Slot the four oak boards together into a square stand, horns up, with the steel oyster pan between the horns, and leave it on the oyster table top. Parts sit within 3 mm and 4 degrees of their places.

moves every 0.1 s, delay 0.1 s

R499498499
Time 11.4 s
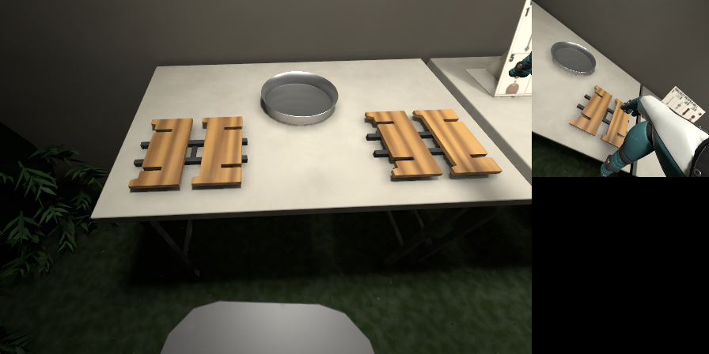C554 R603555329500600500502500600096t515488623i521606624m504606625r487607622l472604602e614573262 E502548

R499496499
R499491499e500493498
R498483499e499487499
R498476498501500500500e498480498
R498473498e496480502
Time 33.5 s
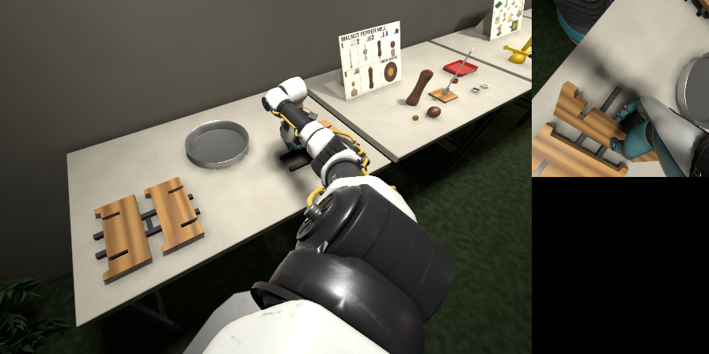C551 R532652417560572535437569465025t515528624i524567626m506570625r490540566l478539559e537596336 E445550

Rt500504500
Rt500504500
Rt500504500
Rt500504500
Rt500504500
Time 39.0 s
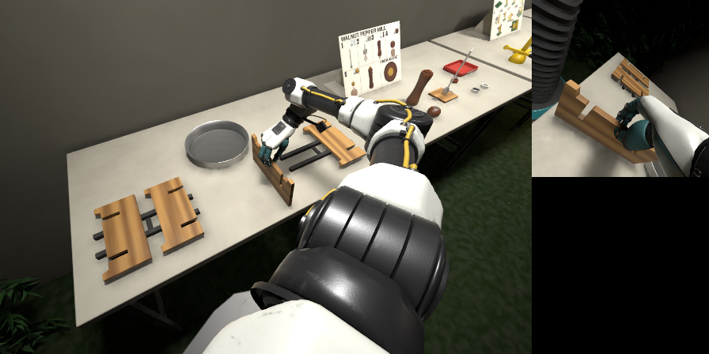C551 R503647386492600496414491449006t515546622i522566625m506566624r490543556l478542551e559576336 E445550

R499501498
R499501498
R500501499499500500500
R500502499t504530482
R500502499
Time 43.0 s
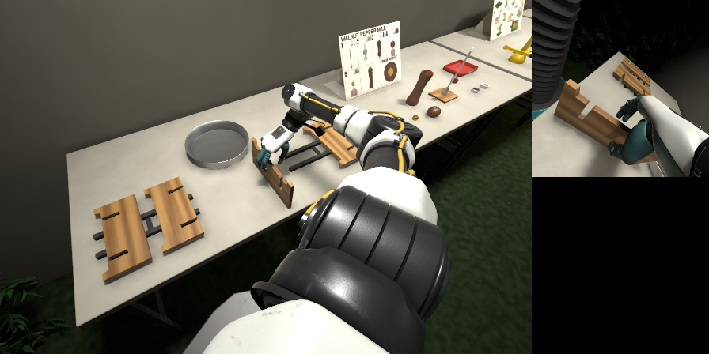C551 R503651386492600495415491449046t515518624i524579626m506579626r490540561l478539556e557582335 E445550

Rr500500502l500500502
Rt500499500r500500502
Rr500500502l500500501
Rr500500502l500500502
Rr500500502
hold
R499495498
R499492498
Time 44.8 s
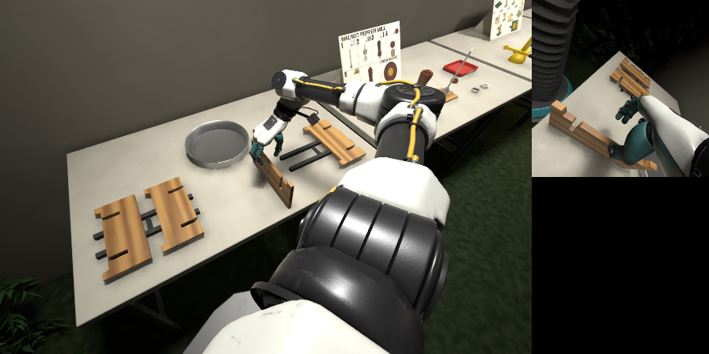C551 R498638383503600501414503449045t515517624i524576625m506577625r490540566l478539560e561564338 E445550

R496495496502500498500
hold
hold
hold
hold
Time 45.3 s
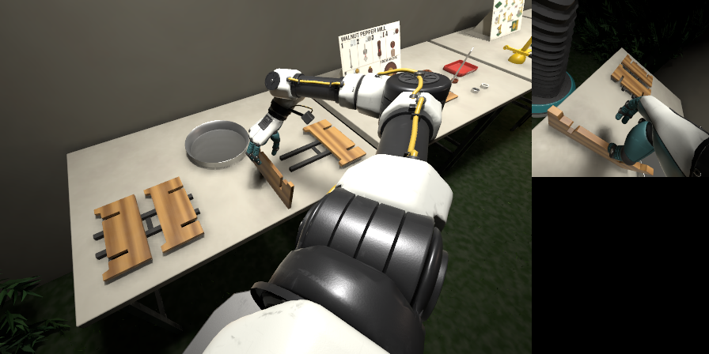C551 R497638383504600502414505449045t515517624i524576625m506577625r490540566l478539560e560561338 E445550

B502505502
B505513505
B508523508
B512533511
R497496496 B515543514
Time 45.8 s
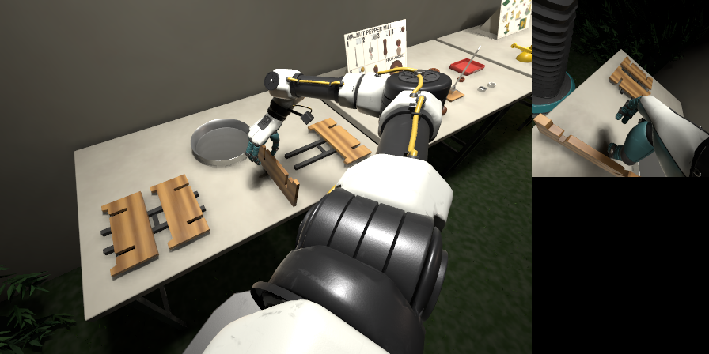C551 R495638382504600502414505449045t515517624i524576625m506577625r490540566l478539560e558560337 E445550

B518550517
B520556519
B522561521
B523565523
B524567524
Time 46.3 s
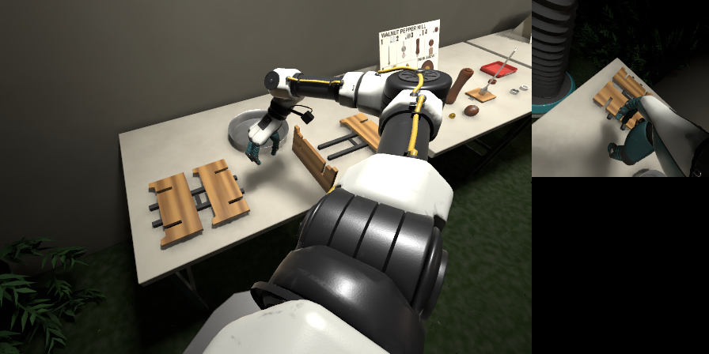C551 R496637382504600502414505449045t515517624i524576625m506577625r490540566l478539560e560561338 E445550

B524568524
B524567523
B523565522
B522562521
B520556519
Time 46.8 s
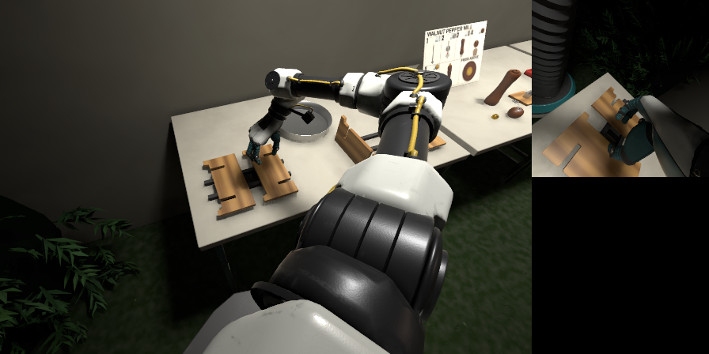C551 R497637383505600502414505449045t515517624i524576625m506577625r490540566l478539560e561561339 E445550

B517550517
B515542515
B512534512
B509523508
B505514505
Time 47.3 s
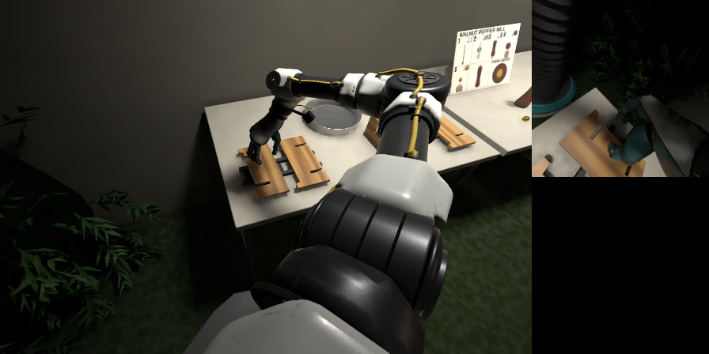C551 R498637383505600503414505449045t515517624i524576625m506577625r490540566l478539560e563562340 E445550

hold
hold
hold
hold
hold
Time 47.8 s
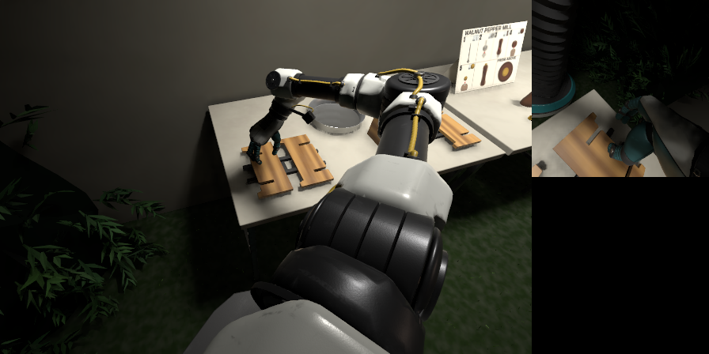C551 R497638383504600502414505449045t515517624i524576625m506577625r490540566l478539560e560561338 E445550

R495497498501501498500t500503500i500496500m500497500
R493498502502502495500t500504500i500495500m500495500
R490500505503504493500t500504500i500495500
R487502508504505491500t500503500m500496500
R484503510506505489500t500503500i500497500l501500499
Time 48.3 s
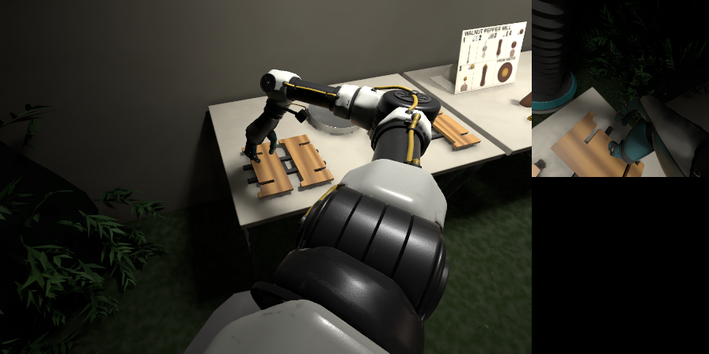C551 R493638386515599506413516454035t515521624i524571625m506571625r490540566l478539560e558575337 E445550

R482504510506506488500t501514497i499492498m500493498r500500498l501501498
R483504510506506487500t500503500i500498500m500498500r501500500l500501500
R485506509506506487500t500498501i500503501m500501501r500500501l500500501
R487507508505505488500i500505501
R489508506505504489500
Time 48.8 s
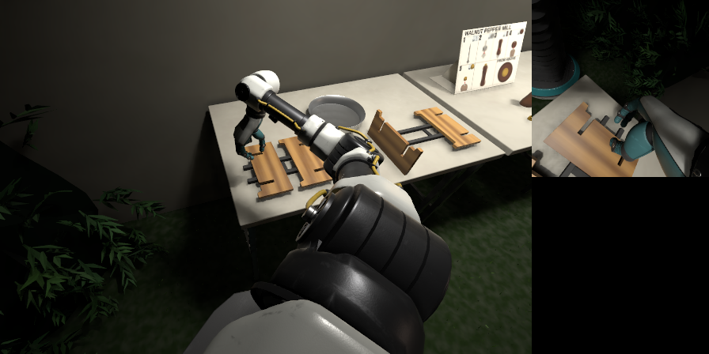C551 R487641390533594512414535463031t515524624i524570626m506570626r490540566l479539560e539597335 E445550

R491510506505504489500
R493511505505503490500
R493512505505503490500
R494512505504503491500
R495513504504502491500
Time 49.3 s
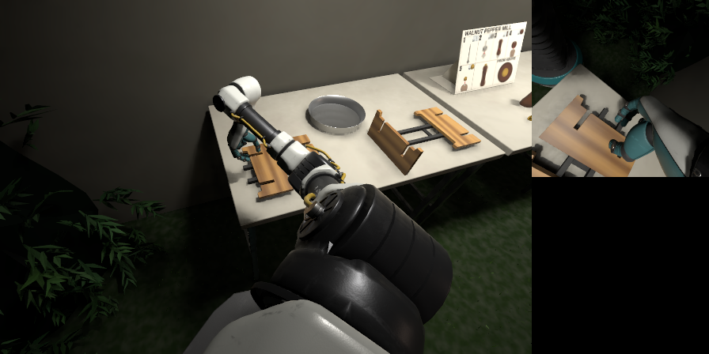C551 R484646394549586516419551472032t515523625i523571625m506570626r490540566l479539560e521606331 E445550

R497514504504502492500
R497515502504501492500
R497515501503501493500
R498515500503500493500
R499515500503500493500
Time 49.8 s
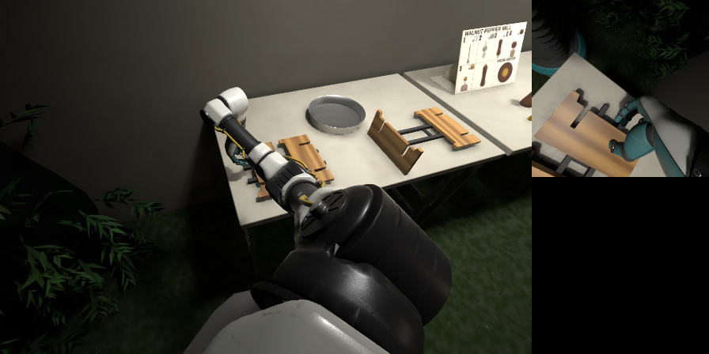C551 R483654396560578518426563477032t515523625i523571625m506570626r490540566l479539560e510609328 E445550

R502519499502500493500
R504522499502500494500
R505521500502500496500
R505519501
R505514500
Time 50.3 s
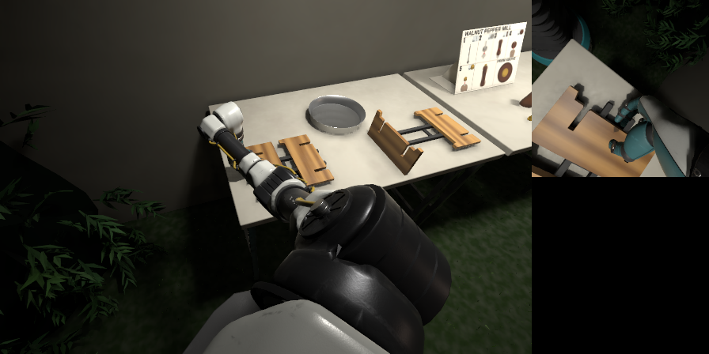C551 R485665397566572520431569479032t515523625i523571625m506570626r490540566l479539560e505611326 E445550

R504510500
hold
R501500498
hold
hold
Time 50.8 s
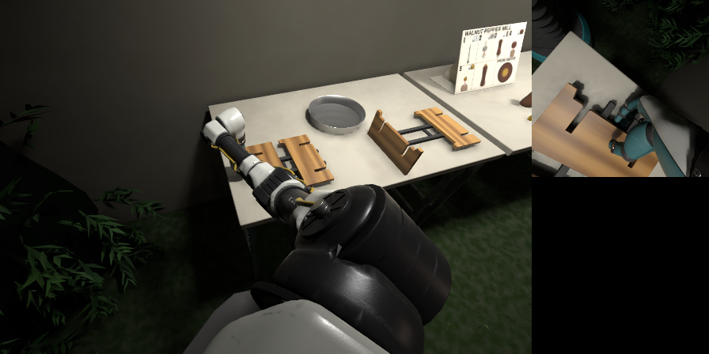C551 R486668397566572521431569479032t515523625i523571625m506570626r490540566l479539560e505611325 E445550

hold
hold
hold
R501498500
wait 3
R500499498
R501501498
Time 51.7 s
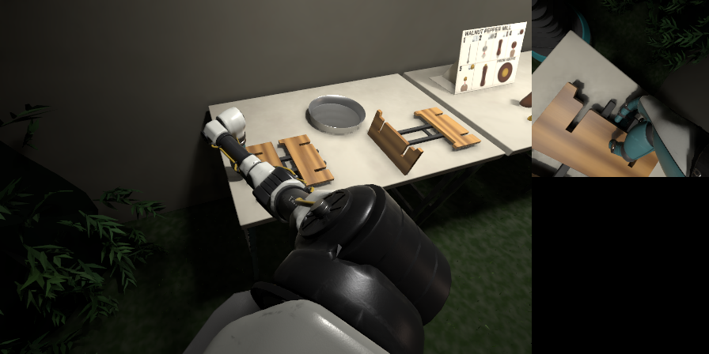C551 R486668397566572521431569479032t515523625i523571625m506570626r490540566l479539560e505611325 E445550

R501502498
R501501499
R501500499
R502500499
R504500499
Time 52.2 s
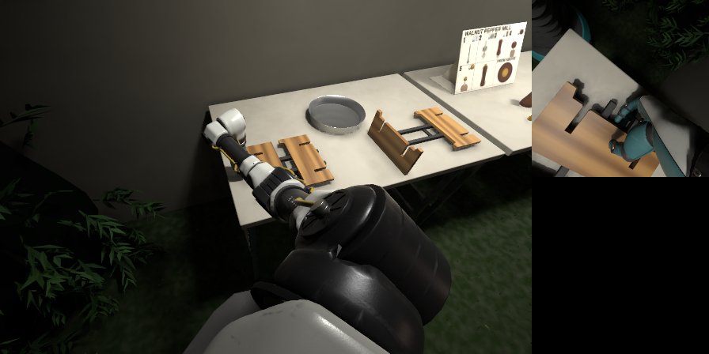C551 R486669397566572521431569479032t515523625i523571625m506570626r490540566l479539560e504611325 E445550

R505500500
R505499500
R505499500
R506498500
R507498501m501501500
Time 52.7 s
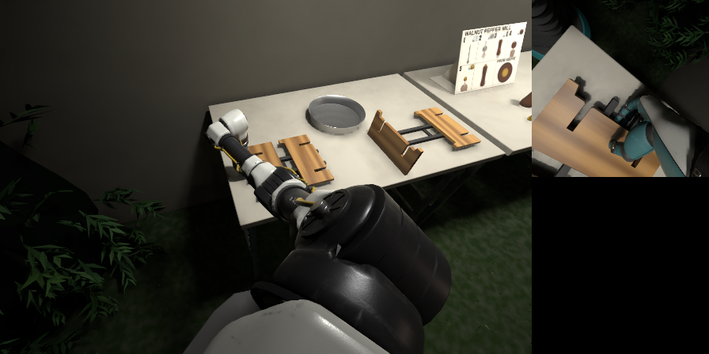C551 R488670398566572521431569479032t515523625i523571625m506570626r490540566l479539560e506611326 E445550

R507498501m501502499
R506498501
hold
hold
R501498498
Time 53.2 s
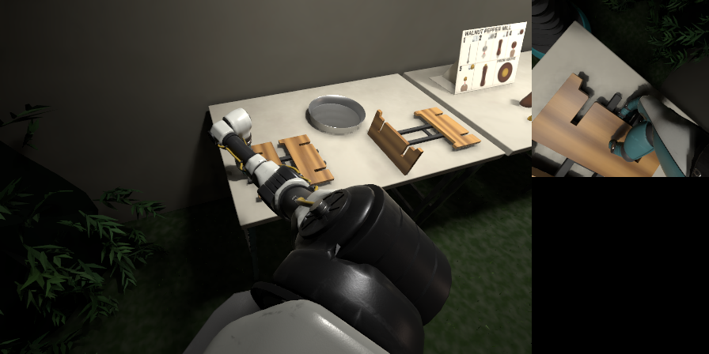C551 R491670399566572521431569479033t515523625i523571626m507571624r490540566l479539560e507610326 E445550

Rm500501501
hold
R500497498i501499500
R500495498
R500493498i500498500m499500501
R500491498i500498499m499499500
R500489498m500499500
R501487498i500498499
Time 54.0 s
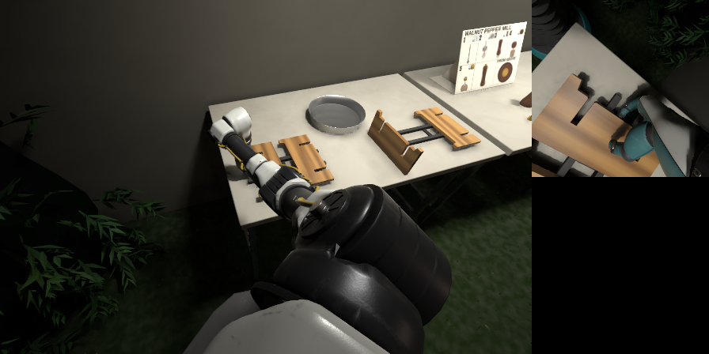C551 R491668399566572521431569479033t515523625i524571625m506571626r490540566l479539560e508611326 E445550

R501487499
R502487498
R502487499i499499500
R503486499
R503487499
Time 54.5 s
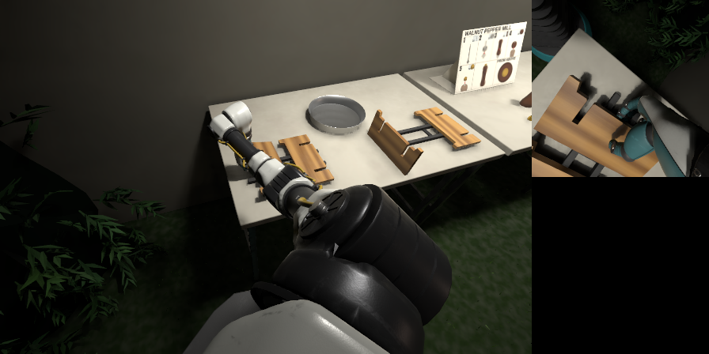C551 R491662399566572521431569479033t515523625i524571625m507571626r490540566l479539560e511610327 E445550

R503487499
R504488500i500499500
R505488501
R505488501m500499499
R505488500
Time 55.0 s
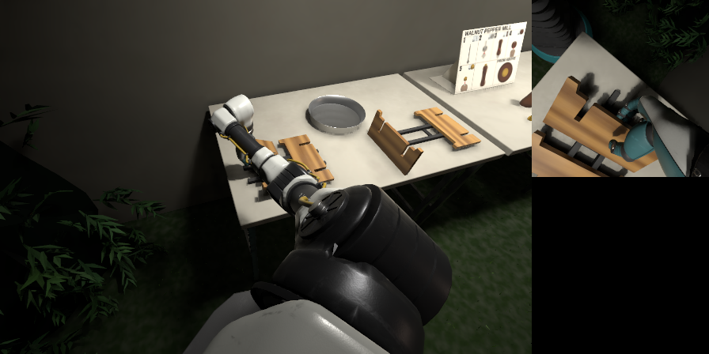C551 R493657400566572521431569479033t515523625i524571625m507571626r490540566l479539560e513609328 E445550

R505489500
R505490500
R504491500
R503493499i500499501m499499500
R502495499
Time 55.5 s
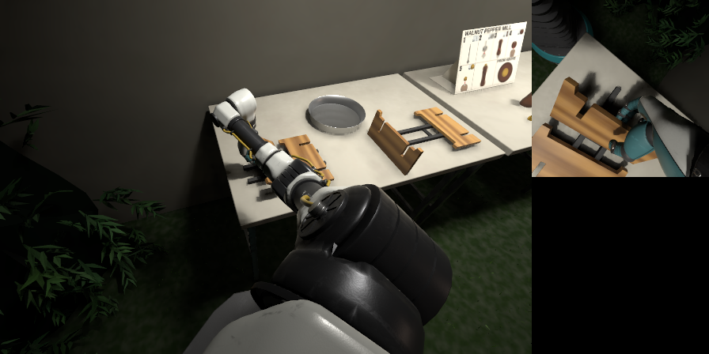C551 R495653400566572521431569479033t515523625i524570625m507571625r490540566l479539560e516608329 E445550

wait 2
Ri500499499
hold
Rt500505500i500497499m501500500
Ri500499500
Rt500505500
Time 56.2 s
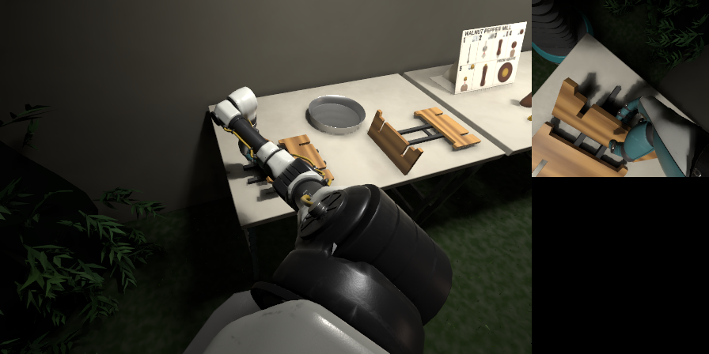C551 R495653400566572521431569479030t515525625i524570625m506571625r490540566l479539560e516608330 E445550

Rt500505500
Rt500505500
Rt500504500
Rt500504500
Rt500504500
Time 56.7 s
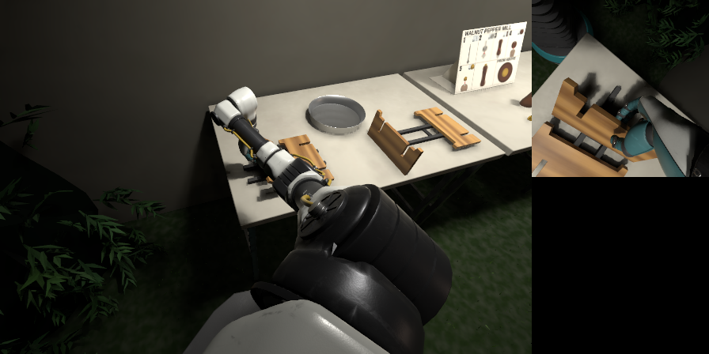C551 R495653400566572521431569479023t515533625i524570626m507571625r490540566l479539560e516608330 E445550

Rt500504500
Rt500504500
Rt499504500
Rt499504500
Rt500504500
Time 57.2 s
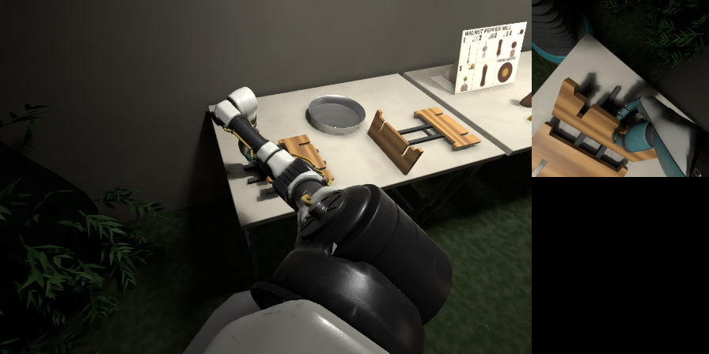C551 R495653400566572521431569479017t515539625i524570626m507571625r490540566l479539560e516608330 E445550

Rt500503500i500498500
Rt501509496i499493498m500495498r500500499l500500499
Rt503522489i498486496m499488496r500500497l500500497
Rt505533480i498480493m499482493l501500497
Rt505533479i498479493m499482493r500500497
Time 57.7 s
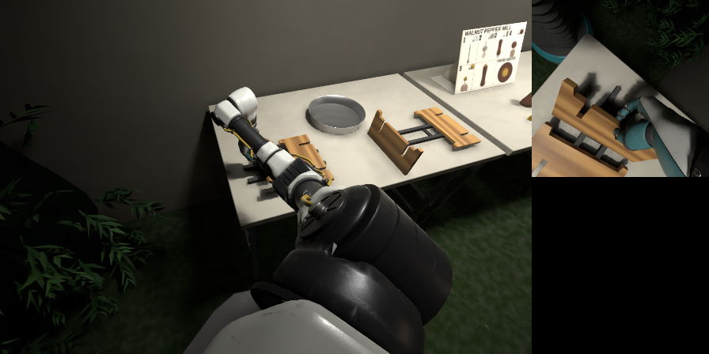C551 R495653400566572521431569479006t515546622i523567625m506567624r490540564l479539558e516608330 E445550

Rr500500497l501501497
hold
Rr500500497l500500498
Rr500500497l500500498
hold
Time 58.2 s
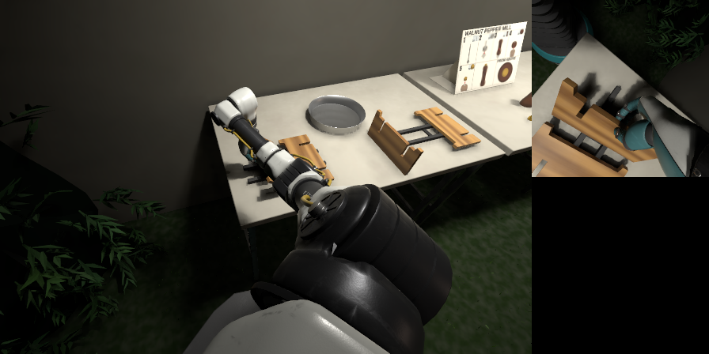C551 R495653400566572521431569479006t516546622i524567625m506567624r490540560l479540554e516608330 E445550

Rt505531480r500501497l500501498
R500495498
R501491499499501502500
R501487499498501505500r500501499l500501499
R501484500498501507500
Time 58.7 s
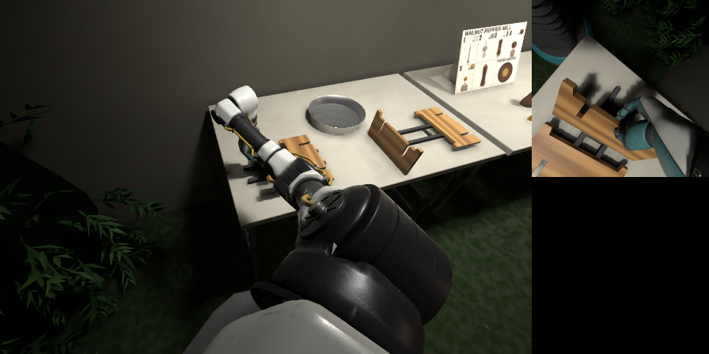C551 R495650400563575519428566478006t516546622i524567625m506567624r490541557l478541552e518607331 E445550

R500484498497500509500
R500485497496499510500r499501499l500501499
R499486494496499510500
R498488492496498511500
R498488490496497511500
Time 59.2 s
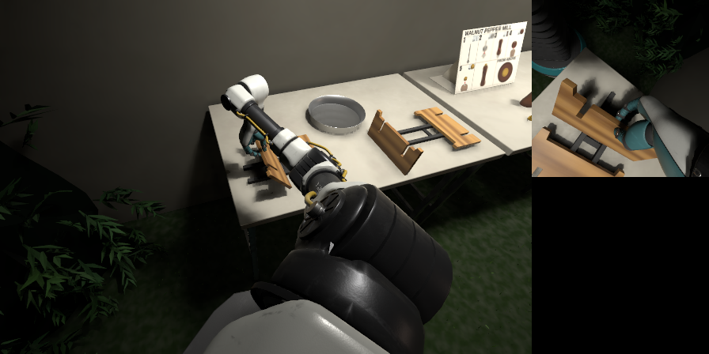C551 R494646399551585515420553474006t516546622i524567625m506567624r490542556l478542551e528602333 E445550

R498490490496497511500
R498491489497497511500
R497491489497496511500
R497491488496496511500
R496491489496496511500
